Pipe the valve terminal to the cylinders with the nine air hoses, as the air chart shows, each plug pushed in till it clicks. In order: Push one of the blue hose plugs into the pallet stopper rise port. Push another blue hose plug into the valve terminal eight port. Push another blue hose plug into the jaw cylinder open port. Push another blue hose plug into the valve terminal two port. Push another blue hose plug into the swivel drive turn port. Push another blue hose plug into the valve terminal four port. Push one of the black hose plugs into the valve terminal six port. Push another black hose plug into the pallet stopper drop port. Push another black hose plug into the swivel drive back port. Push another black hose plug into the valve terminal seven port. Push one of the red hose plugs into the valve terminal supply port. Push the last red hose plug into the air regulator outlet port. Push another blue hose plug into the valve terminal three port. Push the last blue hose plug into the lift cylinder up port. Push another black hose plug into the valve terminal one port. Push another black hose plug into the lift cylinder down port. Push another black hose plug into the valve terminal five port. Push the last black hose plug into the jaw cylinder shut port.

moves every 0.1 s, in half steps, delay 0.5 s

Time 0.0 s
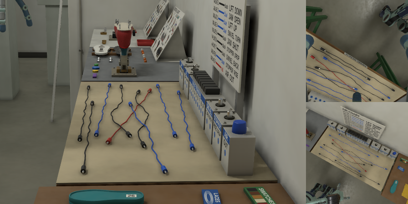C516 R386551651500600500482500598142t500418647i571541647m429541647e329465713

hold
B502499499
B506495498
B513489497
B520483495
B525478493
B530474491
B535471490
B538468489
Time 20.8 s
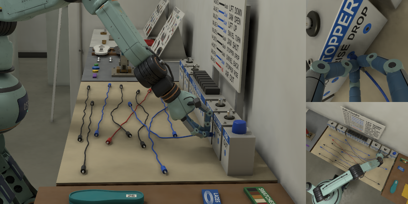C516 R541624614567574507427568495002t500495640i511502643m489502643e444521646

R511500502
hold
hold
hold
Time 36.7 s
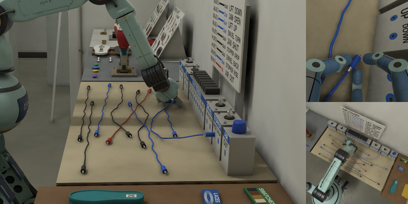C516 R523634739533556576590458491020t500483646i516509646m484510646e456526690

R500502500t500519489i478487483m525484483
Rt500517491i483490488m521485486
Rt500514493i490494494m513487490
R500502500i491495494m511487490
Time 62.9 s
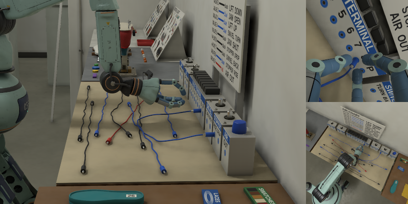C516 R525615681594527520531449420021t500482646i516509646m484509646e451514675

R488498587494464506500
R487496589494466506500
R485498592494466506500
R486502590494468506500
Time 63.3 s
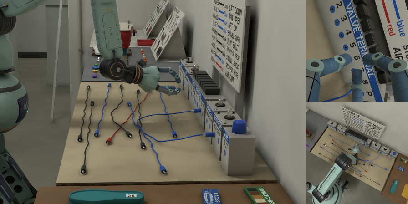C516 R521609695584533542554448434023t500480646i517510646m483510646e446505675

R491506589494468506500
R494506588495470504500
R491504589495472504500
R488504590494472506500
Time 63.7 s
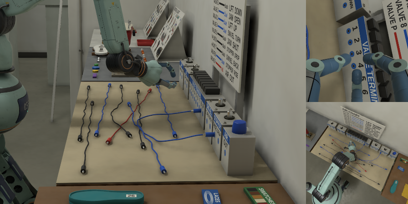C516 R518608718567539562572448455023t500480646i517510646m483510646e445502682

R491506589496472507500
R494508588497472505500
R494510593495472504500
R493510595495474504500
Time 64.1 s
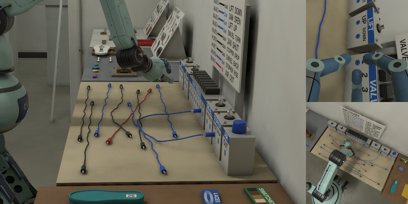C516 R515610738551544574582449475023t500480646i517510646m483510646e446503690

R490510598495474504500
R491510596495474504500
R492514592495474504500
R492520587497474505500
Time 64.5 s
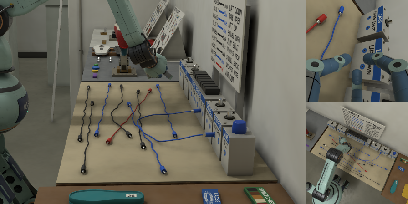C516 R513611756534548581587451492023t500480646i517510646m483510646e447506697

R494540581497476505500
R496558571496480502500
R496560554496484502500
R496550540499488502500
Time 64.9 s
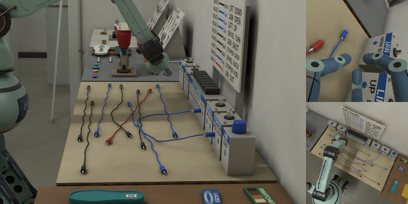C516 R511614780514553584588455514023t500480646i517510646m483510646e449515710

R498536525500494500500
R498524515500496500500
R500510507
hold
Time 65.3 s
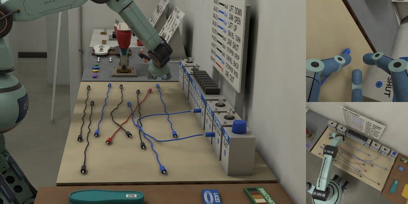C516 R509624794500556583586458529023t500480646i517510646m483510646e451527717

hold
hold
R500502500
R500504500
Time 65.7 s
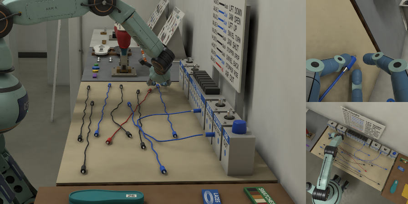C516 R509631800495556583585459534023t500480646i517510646m483510646e452539721

R499504497
R499506497
R500506500
R500506500
R500506500
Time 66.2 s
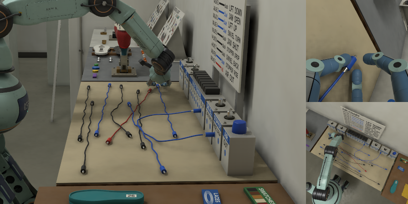C516 R509631800495556583585458533023t500480646i517510646m483510646e452538721

R500506500
hold
hold
hold
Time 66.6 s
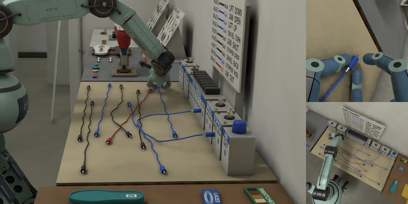C516 R509632799495556583585458533023t500480646i517510646m483510646e453539721

R500502500t500501500i499499500m501499500
Rt500504499i495497498m505497498
R500502500t500504500i496498500m504498500
Rt500504501
Rt500503501i498499501m502499501
Rt500499500i501500500m499500500
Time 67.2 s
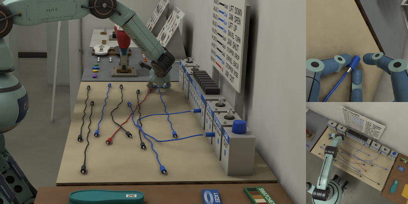C516 R509633799495556583585458533023t500480646i517510646m483510646e453540721

Rt500503498i496498498m504497498
Rt500504497i495497497m506496496
Rt500504498i496498498m505497497
Rm504497498
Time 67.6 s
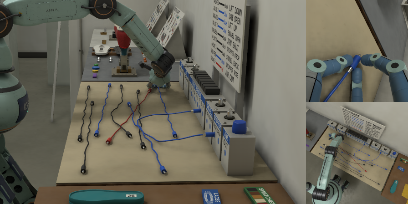C516 R509634799495556583585458533016t500484646i514508646m486508646e453541721

Ri499499500m503496499
hold
Rt500504498i498499499m503495498
R500492500
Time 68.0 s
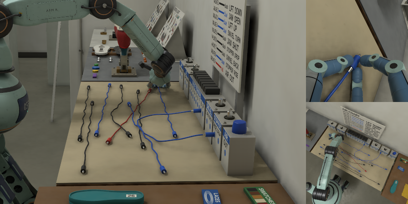C516 R509634799495556583585458533011t500485646i510506644m488508645e453541721

R502482501m504494497
R499466502t500505498
R494452501
R492436509i499499499
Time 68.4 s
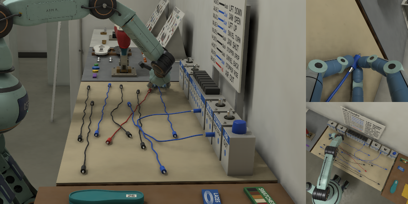C516 R509634799495556583585458533010t500485646i509505644m489508646e453541721

R490428520499502502500
R485428531499504502500i498499500m505494497
R481432538500504500500m505493497
R483436539500504500500t500506498
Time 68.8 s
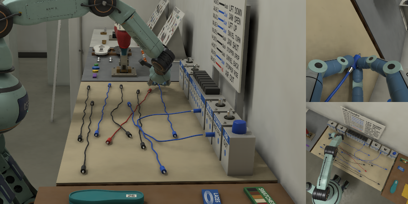C516 R509630799495556583585458533009t500486646i508504643m489508646e452537721

R484438540500504500500i499499499
R488436537500506500500t500507497i498499499m506492496
R488434535502506501500
R489432533500506500500
